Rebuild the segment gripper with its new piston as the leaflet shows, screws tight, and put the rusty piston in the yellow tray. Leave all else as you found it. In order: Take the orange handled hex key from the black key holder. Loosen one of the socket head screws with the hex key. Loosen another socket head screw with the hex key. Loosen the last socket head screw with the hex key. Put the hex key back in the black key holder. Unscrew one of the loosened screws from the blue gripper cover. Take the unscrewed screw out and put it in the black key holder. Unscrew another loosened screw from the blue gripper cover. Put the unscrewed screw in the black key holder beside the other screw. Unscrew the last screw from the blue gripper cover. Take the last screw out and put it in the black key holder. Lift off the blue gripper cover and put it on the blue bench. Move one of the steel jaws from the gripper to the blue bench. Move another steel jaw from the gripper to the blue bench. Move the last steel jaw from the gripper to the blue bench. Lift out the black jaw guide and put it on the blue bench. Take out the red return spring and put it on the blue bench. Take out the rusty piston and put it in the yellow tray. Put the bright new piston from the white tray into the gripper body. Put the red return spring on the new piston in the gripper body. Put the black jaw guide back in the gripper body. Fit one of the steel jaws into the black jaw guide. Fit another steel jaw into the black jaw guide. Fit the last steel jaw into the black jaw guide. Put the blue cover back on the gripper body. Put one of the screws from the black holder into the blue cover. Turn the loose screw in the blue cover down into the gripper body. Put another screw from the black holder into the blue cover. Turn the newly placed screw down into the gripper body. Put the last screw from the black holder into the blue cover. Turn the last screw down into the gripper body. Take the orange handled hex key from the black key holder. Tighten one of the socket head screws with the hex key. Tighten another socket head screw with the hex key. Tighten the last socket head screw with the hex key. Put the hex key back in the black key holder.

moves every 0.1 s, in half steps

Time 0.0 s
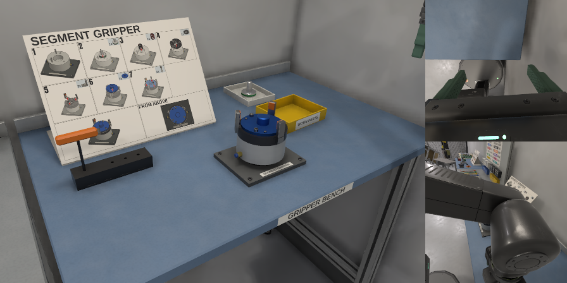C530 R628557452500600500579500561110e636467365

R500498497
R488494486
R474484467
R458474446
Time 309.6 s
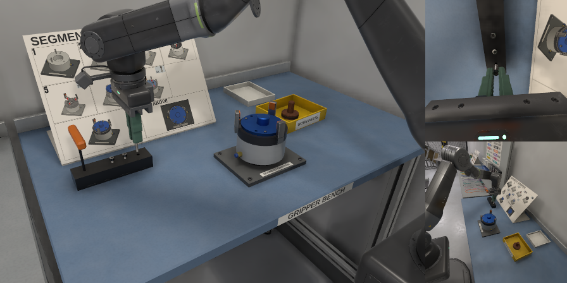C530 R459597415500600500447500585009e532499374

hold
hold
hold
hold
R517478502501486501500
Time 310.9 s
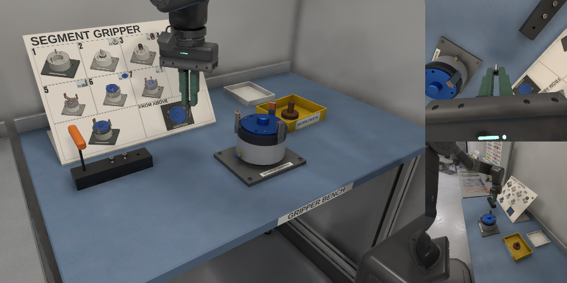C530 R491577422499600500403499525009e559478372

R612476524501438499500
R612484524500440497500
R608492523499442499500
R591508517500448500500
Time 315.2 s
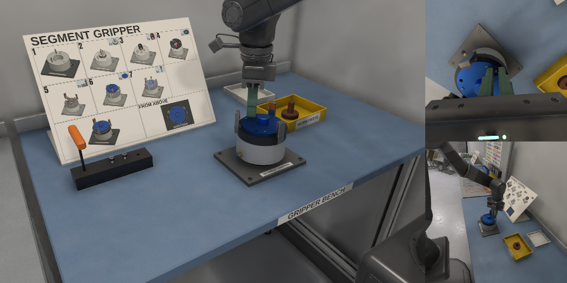C530 R523588430500600500515500599008e572473375

R503498500501606501500
R501498499499606501500
R501498499499606501500
R501498499500606500500
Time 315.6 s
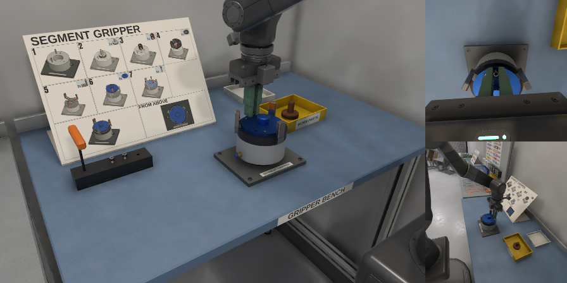C530 R523588430500600500586500551008e572473375

R501498499500604500500
R501498499500604500500
R501498499500606500500
R501498499500606500500
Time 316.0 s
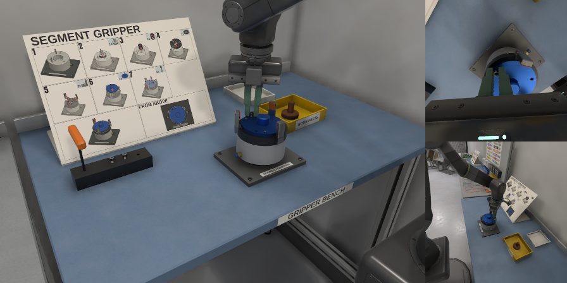C530 R523588430500600500597500475008e572473375

R501498499500606500500
R501498499501606501500
R501498499501606501500
R501498499500606500500
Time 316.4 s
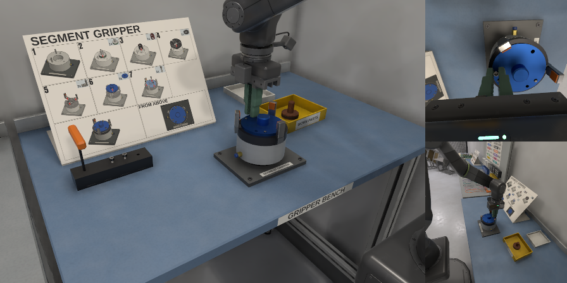C530 R524588430500600500550500414008e572473374

R501498499499606501500
R501498499501606501500
R501496499500606500500
R501496499500598500500
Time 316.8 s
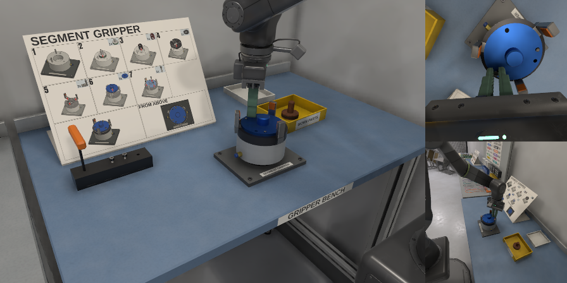C530 R524588430500600500475500403008e572473375

R501496499500562500500
hold
R501496499501504501500
hold
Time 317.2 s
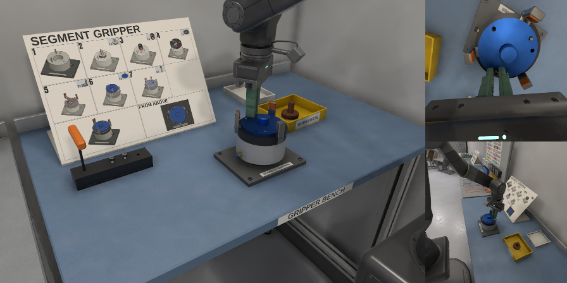C530 R524588430500600500457500410008e572473374

hold
R501496499500500500515
R501496499500500500506
hold
R501498499
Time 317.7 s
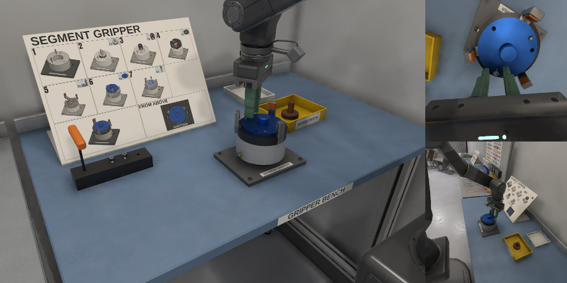C530 R523588430500600500457500410023e573473374

hold
hold
R501498499500492500500
R503496500500456500500
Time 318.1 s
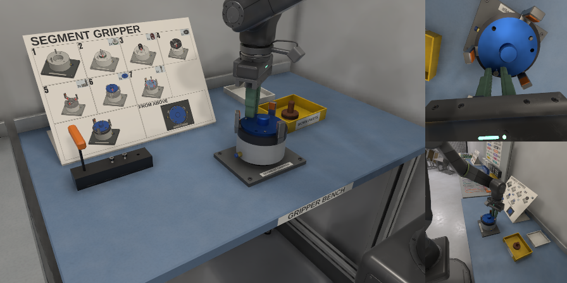C530 R523588430500600500459500409014e572473374

R503496500500416500500
R503496500500398500500
R501498499500394500500
R501498499500394500500
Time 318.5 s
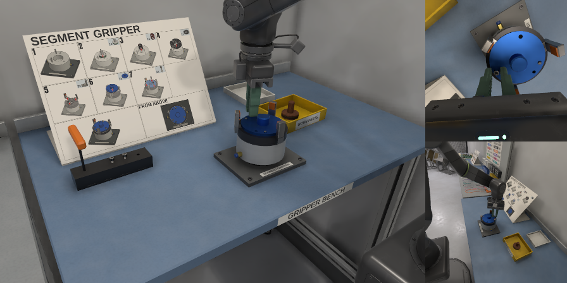C530 R524587430500600500517500401014e573473374

R501498499500394500500
R501498499500394500500
R501498499500394500500
R501498499500394500500
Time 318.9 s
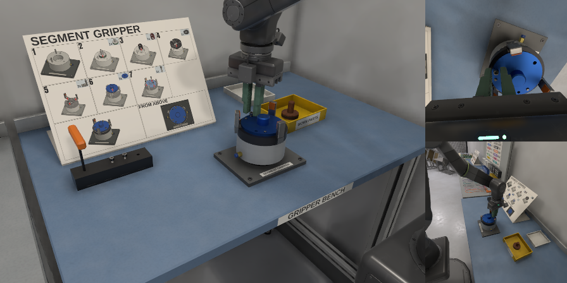C530 R523587430500600500587500451014e573473374

R501500499500394500500
R501500499500394500500
R501498499500394500500
R501498499500396500500
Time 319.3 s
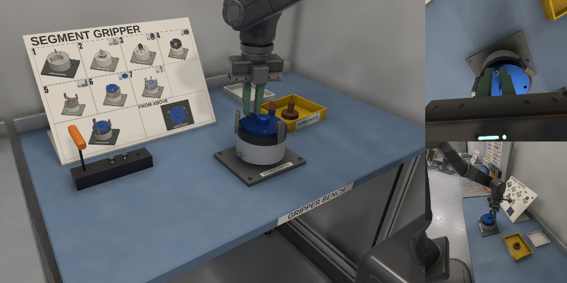C530 R523587430500600500596500528014e573473374

R503498500500396500500
R503500500500394500500
R501498499500394500500
R501498499500394500500
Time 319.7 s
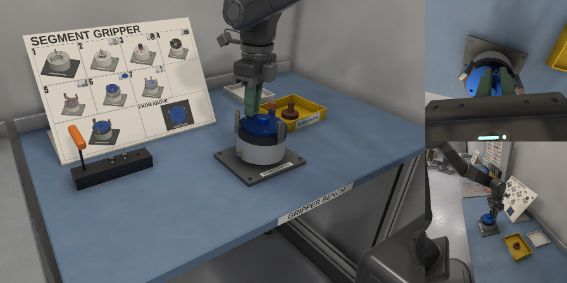C530 R523587430500600500557500582014e573473374

R501498499500394500500
R501500499500394500500
R501500499501394501500
R503498500501394501500
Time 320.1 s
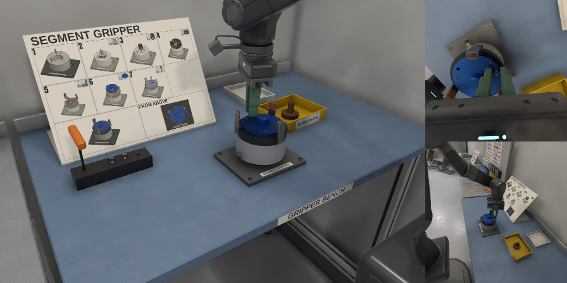C530 R523587429500600500472500596014e573473374

R503498500500394500500
R501500499500394500500
R501500499500394500500
R503498500501394501500
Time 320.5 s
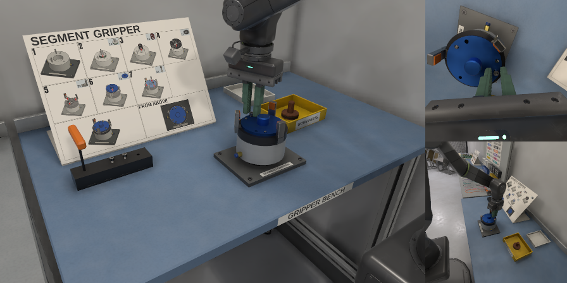C530 R523587429500600500412500548014e573473374

R501498501501394501500
R501500499500394500500
R501502499500394500500
R501502499500394500500
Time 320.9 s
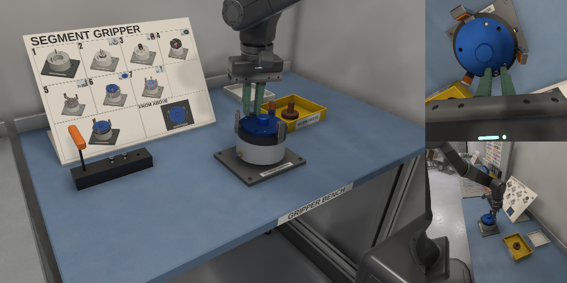C530 R523588430500600500404500471014e572473374

R501500499500402500500
R501498499501438501500
hold
hold
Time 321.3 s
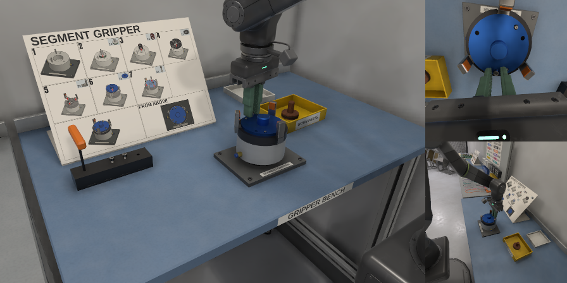C530 R523588430500600500428500431014e573473374

R501500499500500500500
hold
R503498500500500500485
hold
R501498499
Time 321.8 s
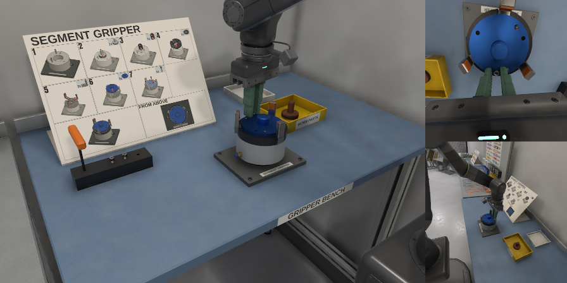C530 R524588430500600500428500431014e573473374

hold
hold
hold
R501500499500508500500
R501500499500544500500
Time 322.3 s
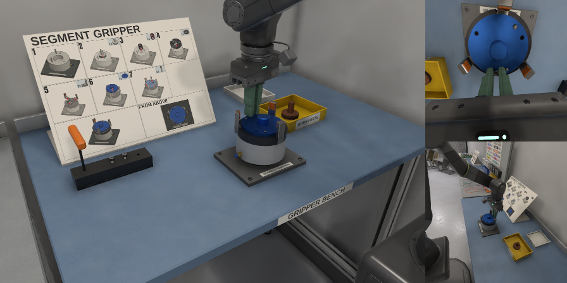C530 R523588430500600500426500432009e573473374

R501500499500582500500
R501500499500602500500
R501500499500606500500
R501500499500606500500
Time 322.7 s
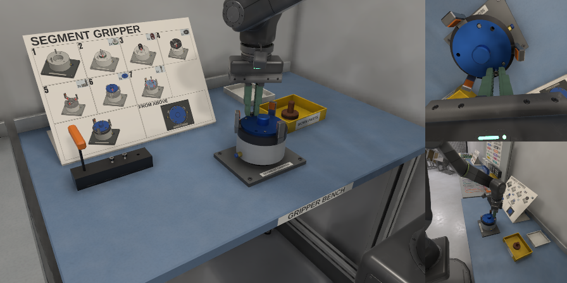C530 R523588430500600500400500504009e572473374

R501500499500606500500
R501500499500606500500
R501500499500606500500
R501500499500606500500
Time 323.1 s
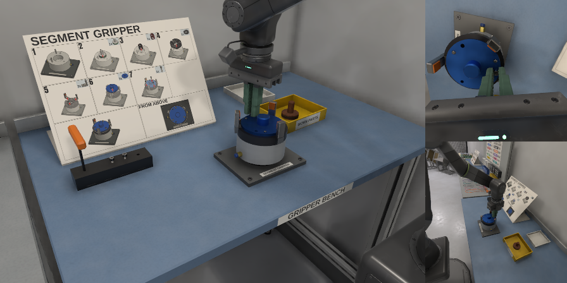C530 R523588430500600500433500574009e572473374

R501500499499606501500
R501498499499606501500
R500498500500606500500
R500498500500606500500
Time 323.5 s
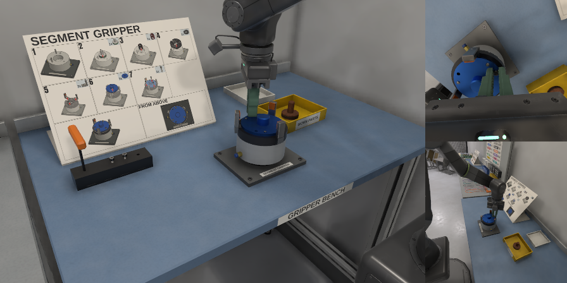C530 R523588430500600500505500600009e572473374

R501498499500606500500
R500498500500606500500
R500498500500606500500
R500498500501606501500
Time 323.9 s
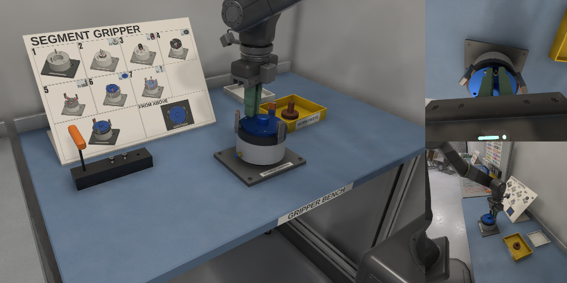C530 R523588430501600500575500567009e572473375

R500498500501606501500
R501498499501604501500
R501498499500604500500
R501498499499606501500
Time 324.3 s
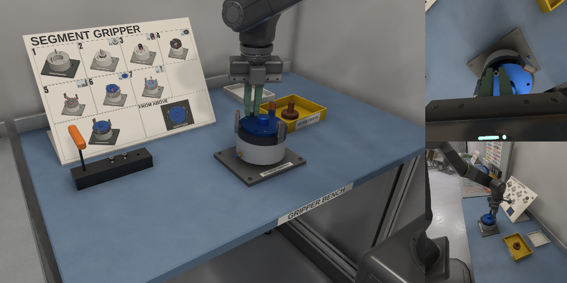C530 R523588430501600500600499495009e572473374

R501498499499606501500
R501498499501606501500
R501498499500606500500
R501498499500606500500
